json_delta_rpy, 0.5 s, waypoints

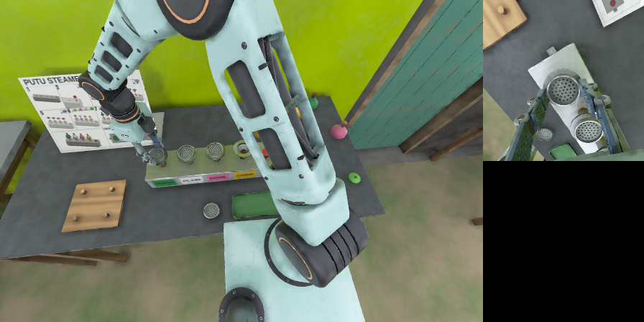R 364 392 968, 0 0 -100, 97 -23 0, 56. Base. Head -4 60. Camera -14 130 1530, 50 -4 -87, -8 -100 0

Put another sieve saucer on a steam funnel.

{"arm": {"position": {"x": 0.1, "y": -0.3, "z": -0.5}, "rotation": {"roll": 0.1, "pitch": -0.1, "yaw": 0.0}, "grip": 0.49}, "base": {"forward": 0.0, "left": 0.3, "turn_left": 0.0}}
